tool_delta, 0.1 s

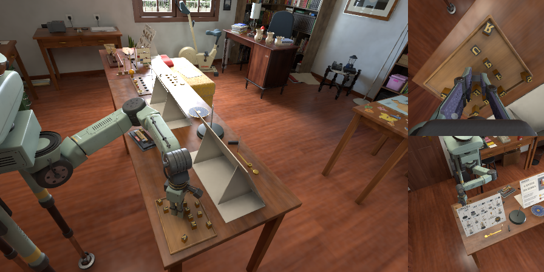R -51 698 464, 0 100 -1, 32 1 95, 17. Base. Camera 746, 4 60 80, 100 -6 0

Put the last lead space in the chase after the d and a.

R501500476500500500495 B500500500
